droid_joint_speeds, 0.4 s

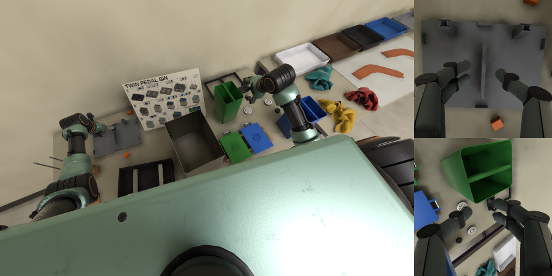R joints 2 33 124 27 -87 18, 520 -330 296, 57 0 -82, 82 0 57, 32, tips 0 -25 146, 12 24 147, -12 24 146. L joints 28 21 54 21 -65 82, 623 435 90, 34 3 -94, 8 -100 0, 37, tips 0 28 145, 12 -26 147, -12 -26 147. Torso joints 828. Base. Camera 111 -16 807, 40 -11 -91, -27 -96 0

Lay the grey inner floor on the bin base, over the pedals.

[0.00, 0.00, 0.00, 0.00, 0.00, 0.00, 0.75, 0.000, 0.000, 0.000, 0.000, 0.000, 0.000, 0.000, 0.000, 0.000, 0.04, -0.03, -0.15, -0.01, 0.11, -0.04, 0.78, 0.000, -0.007, 0.000, 0.000, 0.011, 0.000, 0.000, 0.007, 0.000, 0.000, 0.000, 0.000, 0.000]
